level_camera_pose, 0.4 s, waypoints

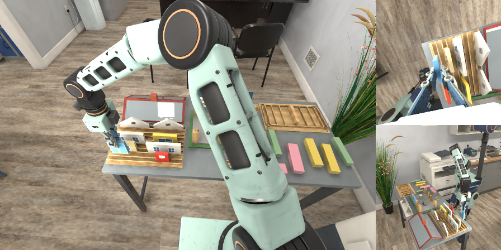R -279 581 385, 0 100 0, 7 0 100, 13. Base. Camera 729, 0 78 63, 100 0 0
R430645346500600500507500600013 B500500500

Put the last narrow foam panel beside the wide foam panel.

R438630352500600500507500600007
